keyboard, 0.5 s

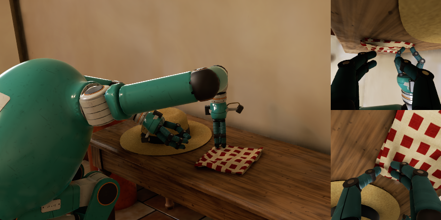R 129 758 1743, 0 100 -6, -8 -6 -100, 19, tips 0 -19 145, 12 18 146, -12 18 146. L 6 715 1687, 84 50 -23, 27 0 96, 40, tips 0 29 146, 12 -28 147, -12 -28 147. Camera 1243, -3 34 94, 100 8 0

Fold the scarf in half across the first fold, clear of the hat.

R> f6 s1 x1
